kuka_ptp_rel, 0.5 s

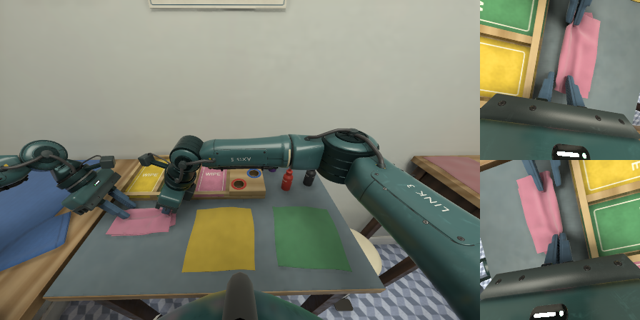R joints 89 -3 -93 85 -90 59 -2, 389 202 24, 0 46 -89, 100 0 0, 2. L joints 90 82 -95 109 -67 73 -67, 389 317 17, 0 -46 -89, -100 0 0, 23. Torso joints 258. Base. Head 0 37. Camera 116 0 400, 80 0 -60, 0 -100 0

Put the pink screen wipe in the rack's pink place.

R: PTP_REL {A1 0.23, A2 0.13, A3 0.28, A4 0.09, A5 0.28, A6 0.24, A7 -0.06}
R: GRIP(23.5)
L: GRIP(23.7)
